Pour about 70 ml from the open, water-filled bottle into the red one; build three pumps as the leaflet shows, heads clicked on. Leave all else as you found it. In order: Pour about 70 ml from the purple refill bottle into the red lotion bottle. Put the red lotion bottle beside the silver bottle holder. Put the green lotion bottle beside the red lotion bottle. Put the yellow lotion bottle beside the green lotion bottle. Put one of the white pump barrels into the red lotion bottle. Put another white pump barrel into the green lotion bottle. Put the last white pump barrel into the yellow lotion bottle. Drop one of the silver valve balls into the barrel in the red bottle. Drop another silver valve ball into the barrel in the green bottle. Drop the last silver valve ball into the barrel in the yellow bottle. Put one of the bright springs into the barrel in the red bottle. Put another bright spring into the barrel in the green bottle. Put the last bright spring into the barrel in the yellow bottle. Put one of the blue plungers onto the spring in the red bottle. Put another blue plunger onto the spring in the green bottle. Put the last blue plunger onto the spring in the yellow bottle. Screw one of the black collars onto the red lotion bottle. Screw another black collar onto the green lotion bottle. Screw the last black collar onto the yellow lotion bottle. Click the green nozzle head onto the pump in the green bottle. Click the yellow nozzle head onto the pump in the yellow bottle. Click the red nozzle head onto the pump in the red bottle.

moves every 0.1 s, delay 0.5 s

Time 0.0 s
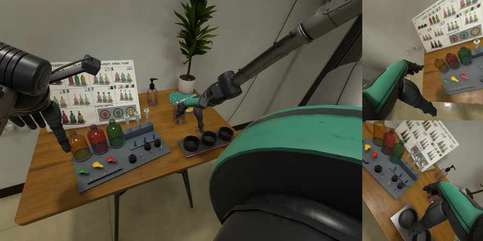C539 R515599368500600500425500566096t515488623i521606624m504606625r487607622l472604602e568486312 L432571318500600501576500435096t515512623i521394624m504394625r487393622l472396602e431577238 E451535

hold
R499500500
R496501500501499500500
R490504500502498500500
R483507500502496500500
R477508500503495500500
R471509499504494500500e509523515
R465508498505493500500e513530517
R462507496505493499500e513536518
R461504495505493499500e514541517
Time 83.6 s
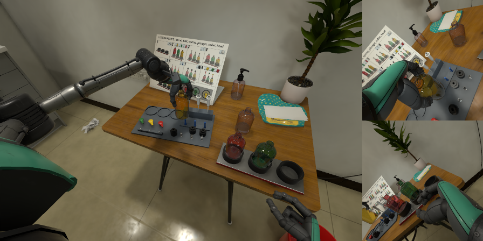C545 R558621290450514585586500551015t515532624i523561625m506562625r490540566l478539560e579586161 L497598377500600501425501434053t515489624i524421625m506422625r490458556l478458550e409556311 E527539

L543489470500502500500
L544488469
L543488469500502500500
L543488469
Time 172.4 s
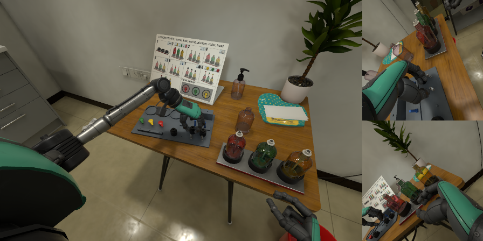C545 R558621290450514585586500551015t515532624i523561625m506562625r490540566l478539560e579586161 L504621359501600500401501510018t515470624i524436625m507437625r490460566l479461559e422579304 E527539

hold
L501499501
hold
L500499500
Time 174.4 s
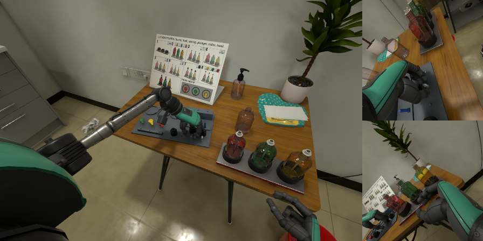C545 R558621290450514585586500551015t515532624i523561625m506562625r490540566l478539560e579586161 L503631359500600500401500510016t515468624i524437625m507438625r490460566l479461559e423581303 E527539

Lt500495500i500504500m500505500
Lt500499500i500501500m500501500
Lt500495498i499501499m499501499r500500499l500500499
Lr500500497l500500498
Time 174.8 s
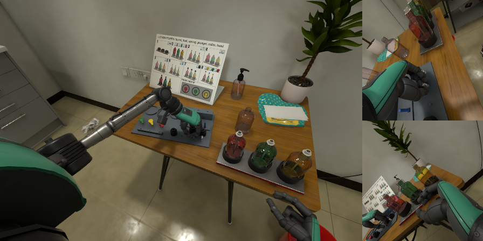C545 R558621290450514585586500551015t515532624i523561625m506562625r490540566l478539560e579586161 L503631359500600500401500510006t515464624i524441625m507443625r490460566l479461559e423581303 E527539

Lt501493498i499503499m500503499l501500497
Lt501495499i500504499m500503499r500500497
L500498500
L501488499r500499498l500499499
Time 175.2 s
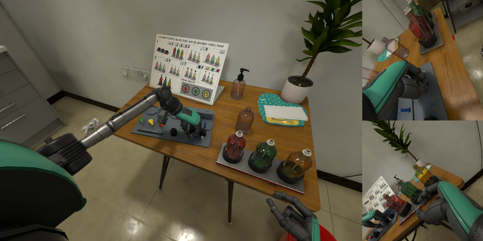C545 R558621290450514585586500551015t515532624i523561625m506562625r490540566l478539560e579586161 L503630359500600500401500510001t515462625i524444625m507447626r490460566l479461559e423581303 E527539

L504476498
L511468494500501498500
L518465489499502496500
L525465485499503494500
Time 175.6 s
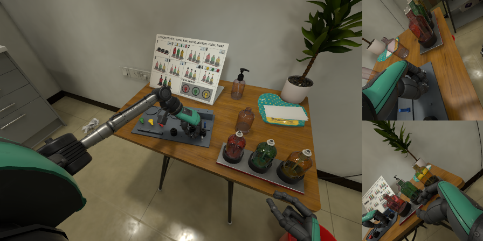C545 R558621290450514585586500551015t515532624i523561625m506562625r490540566l478539560e579586161 L503631359500600500401500510000t515460624i524444625m506449625r490460563l479461556e423581303 E527539

L530467482499503494500
L533468480499503493500
L534468480498503493500i499504499m500500501r500500499l500500499
L534469480498504493500
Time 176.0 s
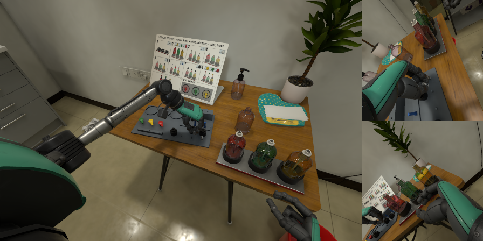C545 R558621290450514585586500551015t515532624i523561625m506562625r490540566l478539560e579586161 L506621357502600500401502511000t515460624i524444625m506450625r490459561l479460556e422579304 E527539

L535469480499504493500
L536472478499503493500
L537476477498503493500
L539483476498503492500
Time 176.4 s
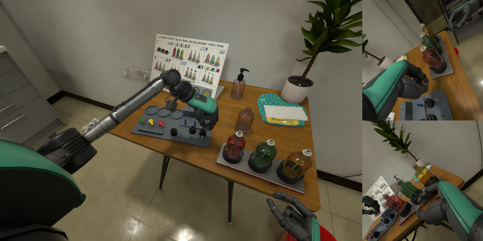C545 R558621290450514585586500551015t515532624i523561625m506562625r490540566l478539560e579586161 L517609351510600499402510515000t515459624i524444625m506450625r490459561l479460556e426579306 E527539

L541488476498503492500
L540494476498503493500
L538497478499503494500
L531499482499502495500
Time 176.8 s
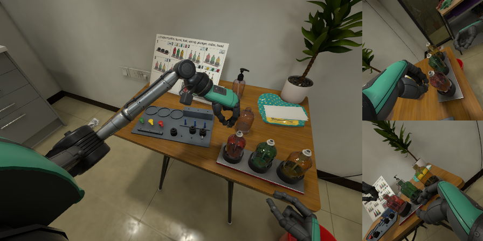C545 R558621290450514585586500551015t515532624i523561625m506562625r490540566l478539560e579586161 L534595341521598496404521520000t515459624i524444625m506450626r490459561l479460555e434580308 E527539

L524500486499502496500
L515504491500501497500
L509508494500500498500
L504507497500500499500
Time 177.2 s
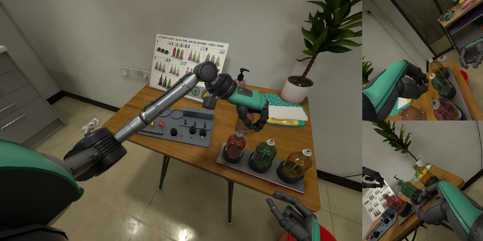C545 R558621290450514585586500551015t515532624i523561625m506562625r490540566l478539560e579586161 L549590332529595492407530523000t515459624i524444625m506450626r490459561l479460555e444582308 E527539

hold
hold
hold
L500502501500500499500
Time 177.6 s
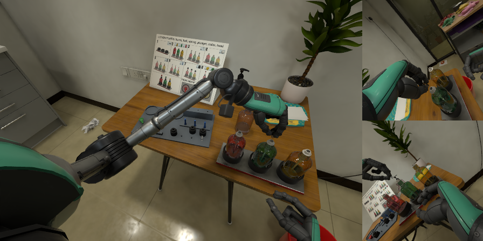C545 R558621290450514585586500551015t515532624i523561625m506562625r490540566l478539560e579586161 L560591325534593491410536525000t515459624i524444625m506450626r490459561l479460555e451584307 E527539

L500504501
L500505500
L500504500500499500500
L499504500
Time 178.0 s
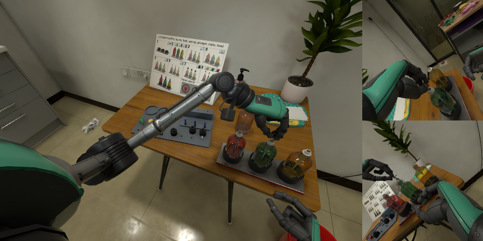C545 R558621290450514585586500551015t515532624i523561625m506562625r490540566l478539560e579586161 L560592325535593491410536525000t515459624i524444625m506450626r490459561l479460555e452585306 E527539

L497502500500500500500
L497501501
L498501501500500501500
L501501500501500505500
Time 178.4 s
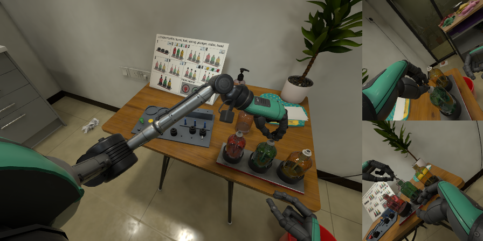C545 R558621290450514585586500551015t515532624i523561625m506562625r490540566l478539560e579586161 L561594325536593491411537525000t515459624i524444625m506450626r490459561l479460555e451585305 E527539

L503500499503500510500
L505500498504500512500
L505500498503500512500
L505500499503500512500
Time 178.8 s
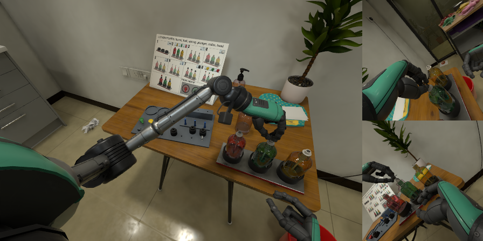C545 R558621290450514585586500551015t515532624i523561625m506562625r490540566l478539560e579586161 L560595325536593491410537525000t515459624i524444625m506450626r490459561l479460555e450586305 E527539

L504500499503500512500
L502500500502500508500
L501500499501500503500
hold
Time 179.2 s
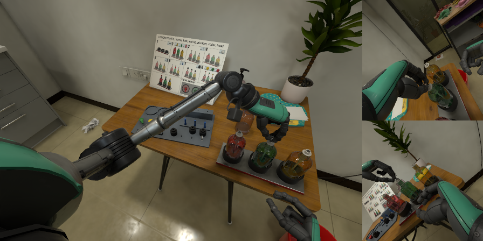C545 R558621290450514585586500551015t515532624i523561625m506562625r490540566l478539560e579586161 L561595325523597494406524526000t515459624i524444625m506450626r490459561l479460555e454582308 E527539

L500499500
Lt502497499i499503499m500501499
Lt501499500i500501500m500500499
Lt500501500i500499500m500499500
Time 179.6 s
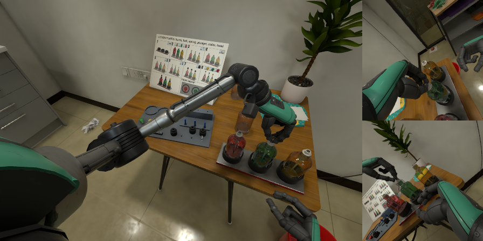C545 R558621290450514585586500551015t515532624i523561625m506562625r490540566l478539560e578586161 L561596325509600497404510526000t515459624i524444625m506450626r490459561l479460555e459578310 E527539

Lt500501500i500499500m500498501
Lt500502500i500498500m500497501
Lt500503500i500498500m500497501
Lt500506500i500494500m500492500r500500501l500500501
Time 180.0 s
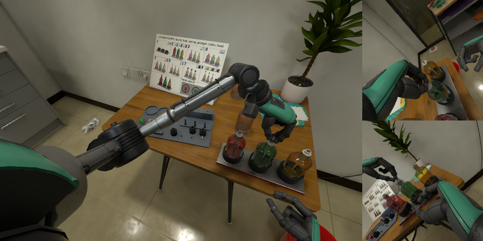C545 R558621290450514585586500551015t515532624i523561625m506562625r490540566l478539560e579586161 L562596325510600498404510526000t515460624i524444625m506450625r490459561l479460555e460578311 E527539

Lt500508500i500491499m500486500r500500502l500500502
Li499494500m500490500r500501503
Li499500500m500496500r500501503l500500502
L499499500r500500502
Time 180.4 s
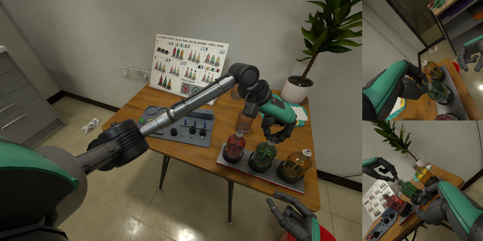C545 R558621290450514585586500551015t515532624i523561625m506562625r490540566l478539560e579586161 L562596325510599498404510526002t515461625i525441626m506448626r490459561l479460555e460578311 E527539

L496492502r500500502l500500502
L491487505
L483488511500500501500
L475495516l501501501
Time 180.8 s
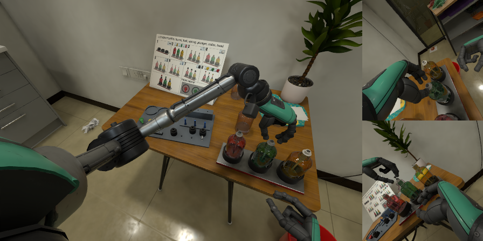C545 R558621290450514585586500551015t515532624i523561625m506562625r490540566l478539560e579586161 L562596325510599498404510526018t515468625i524434625m506436626r490459563l478460556e460578311 E527539

L466499522500500502500
L459501526
L458500527501501502500
L462501525
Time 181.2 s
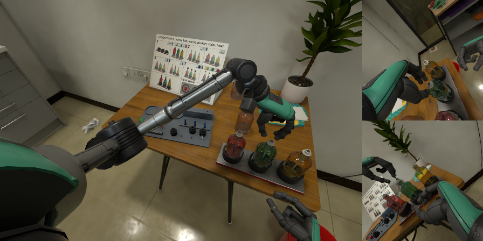C545 R558621290450514585586500551015t515532624i523561625m506562625r490540566l478539560e579586161 L560593326510600498404510526018t515470624i524436625m506436626r490460565l478460558e459577311 E527539

L468506521500500502500
L473514517500500502500
L474525517
L473535518500500502500
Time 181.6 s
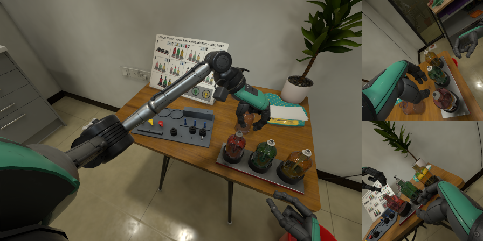C545 R558621290450514585586500551015t515532624i523561625m506562625r490540566l478539560e579586161 L547592335508600498404508526018t515470625i524436625m506436626r490460566l479461559e450576313 E527539

L470540519501500503500
L470540519e483503494
L473538517501500502500
L477534515
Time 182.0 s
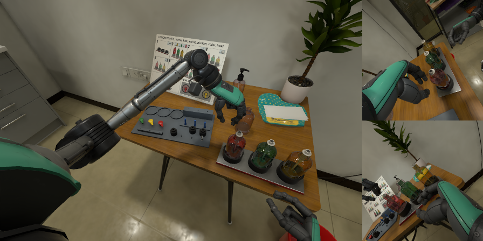C545 R558621290450514585586500551015t515532624i523561625m506562625r490540566l478539560e579586161 L532596344505600499404506527018t515470625i524436625m506436626r490460566l479461559e441575313 E527539

L485528510
L491521505
L497512501
hold
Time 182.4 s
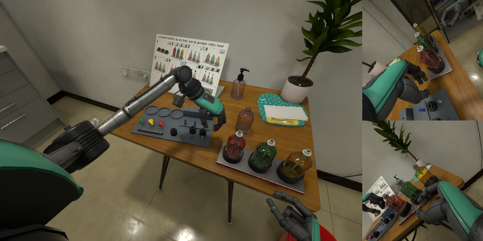C545 R558621290450514585586500551015t515532624i523561625m506562625r490540566l478539560e579586161 L519612352503600500404503527018t515470625i524436625m506436626r490460566l479461559e434577310 E527539

hold
hold
L501508500501500501500
L501516500501500502500
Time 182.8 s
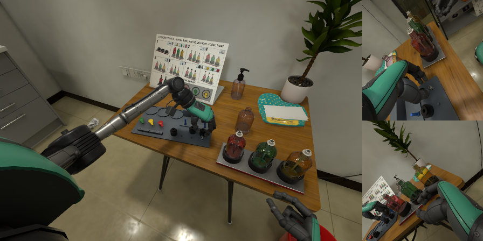C545 R558621290450514585586500551015t515532624i523561625m506562625r490540566l478539560e579586161 L514623356502600500404502527018t515470625i524436625m506436626r490460566l479461559e431579308 E527539

L501517499
L500513499
hold
L500502500
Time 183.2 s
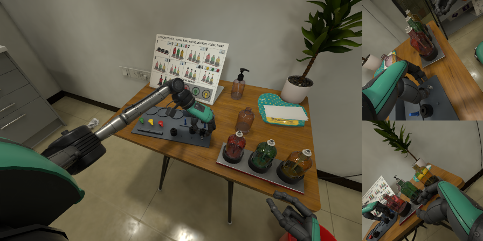C545 R558621290450514585586500551015t515532624i523561625m506562625r490540566l478539560e579586161 L514624356502600500404501527018t515470625i524436625m506436626r490460566l479461559e431579308 E527539

hold
L500500500t500495500i500505500m500506500
hold
Lt500495500i500506500m500506500
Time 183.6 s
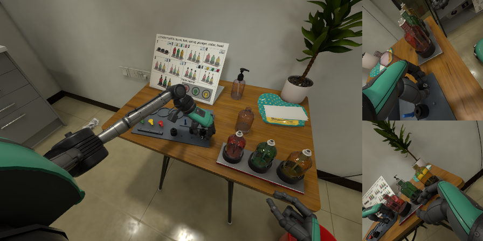C545 R558621290450514585586500551015t515532624i523561625m506562625r490540566l478539560e579586161 L514630356500600500404500527018t515470625i524436625m506436626r490460566l479461559e433581307 E527539

Lt500495500i500506500m500506500
Lt500495500i500506500m500506500
Lt500495500i500506500m500506500
Lt500498499i500502499m500502499
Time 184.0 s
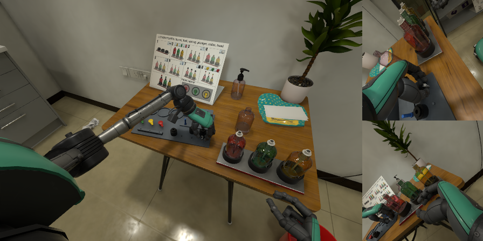C545 R558621290450514585586500551015t515532624i523561625m506562625r490540566l478539560e579586161 L514630356500600501404500527013t515467625i524439626m506439626r490460566l479461559e433581307 E527539

Lt501495498i499502498m500502498r500500499l500500499
Lr500500497l500500498
Lt500493498i499504499m500504498l500500497
Lm500503499r500500497
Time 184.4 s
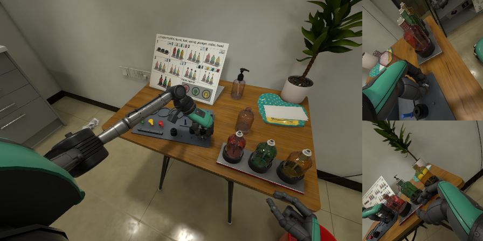C545 R558621290450514585586500551015t515532624i523561625m506562625r490540566l478539560e579586161 L514630356500600501404500527002t515463625i524445626m506446626r490460566l479461559e433581307 E527539

L501493500
L502481499r499499498l500499498
L506470496500501499500
L513463492499502497500
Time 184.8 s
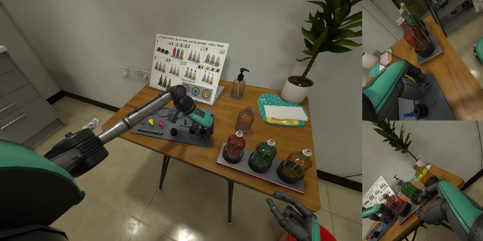C545 R558621290450514585586500551015t515532624i523561625m506562625r490540566l478539560e579586161 L514630356500600501404500527000t515461624i524446625m506448625r490460564l479461558e433581307 E527539

L522460487498502496500
L528460484498502495500
L530462482498503494500
L531462482498503494500
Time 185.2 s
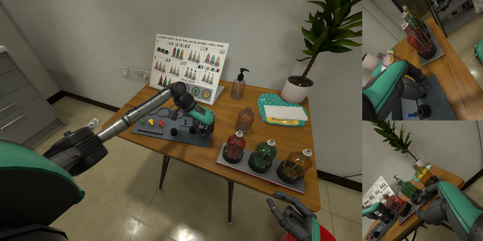C545 R558621290450514585586500551015t515532624i523561625m506562625r490540566l478539560e579586161 L515625356500600501404500527000t515461624i524446626m506449625r490460561l479460555e432580307 E527539

L532464480498503494500
L534466479497503494500
L537472478497503494500
L540479477498503494500
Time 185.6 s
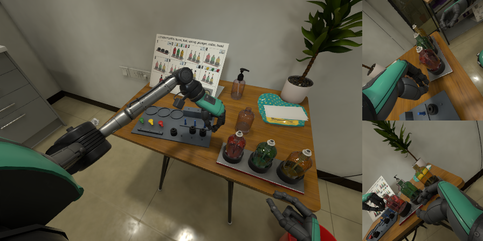C545 R558621290450514585586500551015t515532624i523561625m506562625r490540566l478539560e579586161 L524609350506600499405506530000t515461624i524446626m506449625r490459561l478460555e435578310 E527539

L542487475498503494500
L543494474497503494500
L545498474498502494500e527502496
L545500474498502494500
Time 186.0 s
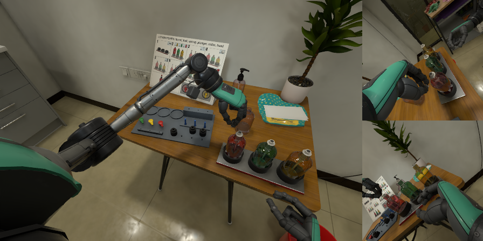C545 R558621290450514585586500551015t515532624i523561625m506562625r490540566l478539560e579586161 L538595342514599495407515534000t515461624i524446626m506449625r490459561l478460555e442577312 E527539

L543499474498502494500
L541499475498503494500
L536499478498502495500
L529500482498502496500
